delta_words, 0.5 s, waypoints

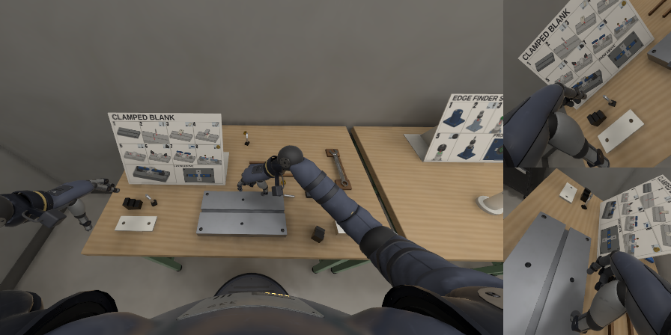R 2 592 328, -2 100 -5, -97 -1 23, 46, tips 16 6 122, 16 90 126, 6 43 75, -10 40 66, -21 39 59. L -433 490 220, 0 100 0, -16 0 -99, 96, tips 15 12 123, 21 -106 124, 4 -106 125, -13 -107 122, -28 -104 102. Base. Camera 683, 0 80 59, 100 0 0

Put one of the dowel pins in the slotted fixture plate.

R right 70 away 10 tipnear 6 cw 33 tipleft 3 close 30t501521485i501478482m500501500r500500500l500499499 L right 0 ccw 1t500500500 B500500501
